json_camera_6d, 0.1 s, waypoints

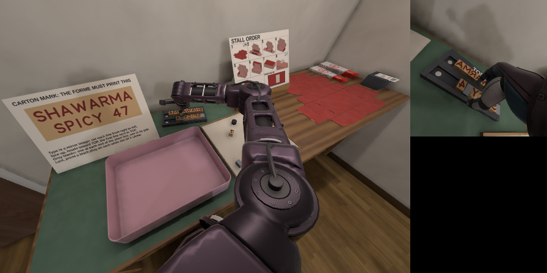R -121 -121 705, -2 66 75, -14 -74 65, 27, tips 13 12 105, 13 67 106, 5 36 62, -8 34 54, -18 33 49. Base. Head -49 49. Camera 523, 0 -66 -75
{"arm": {"position": [-0.121, -0.121, 0.705], "rotation": [-0.990, 0.088, -0.107, -0.136, -0.745, 0.653], "gripper": 0.027, "thumb": [0.013, 0.012, 0.105], "index": [0.013, 0.067, 0.106], "middle": [0.005, 0.036, 0.062], "ring": [-0.008, 0.034, 0.054], "little": [-0.018, 0.033, 0.049]}, "base": [0.000, 0.000, 0.000], "head": [-0.860, 0.849]}

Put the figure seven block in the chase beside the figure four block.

{"arm": {"position": [-0.064, -0.114, 0.682], "rotation": [-0.996, -0.044, -0.072, -0.014, -0.754, 0.657], "gripper": 0.028, "thumb": [0.013, 0.011, 0.105], "index": [0.013, 0.067, 0.106], "middle": [0.005, 0.036, 0.062], "ring": [-0.008, 0.034, 0.055], "little": [-0.018, 0.033, 0.050]}, "base": [0.000, 0.000, 0.000], "head": [-0.858, 0.849]}
